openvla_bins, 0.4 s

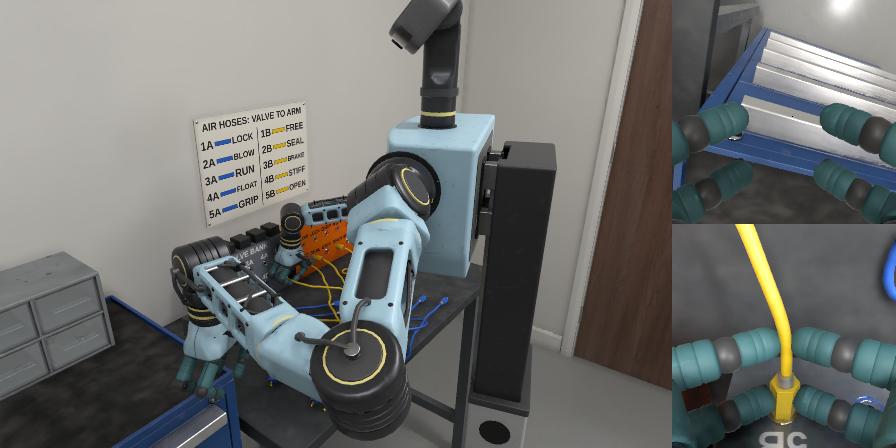R -144 178 1433, -10 89 45, -60 31 -74, 3, tips 19 -9 109, 19 11 109, -19 13 108, -19 -13 108. L -185 261 756, 2 93 37, -37 35 -86, 34, tips 19 25 110, 19 -25 109, -19 -25 109, -19 25 110. Base. Camera 1549, -2 -93 -37

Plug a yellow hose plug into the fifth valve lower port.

128 128 128 128 128 128 52 128 114 131 128 140 131 128 138 130 128 118 130 128 128 128 128 128 128 79 128 128 128 128 128 128 128 128 128 128 128 128 128 128 128
